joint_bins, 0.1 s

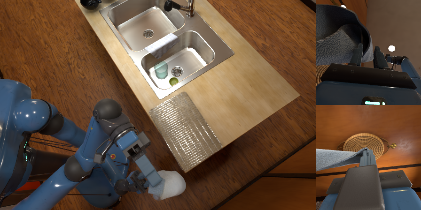R joints -52 92 50 -93 -90 -57, 608 105 1555, 77 -64 4, 3 9 100, 3. L joints -32 8 108 -121 -53 55, 559 92 1158, 67 38 63, -70 59 39, 32. Torso joints 603. Camera 651 130 2061, -15 30 -94, 97 22 -8

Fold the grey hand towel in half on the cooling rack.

128 128 128 128 128 128 1 127 128 132 130 129 124 87 128
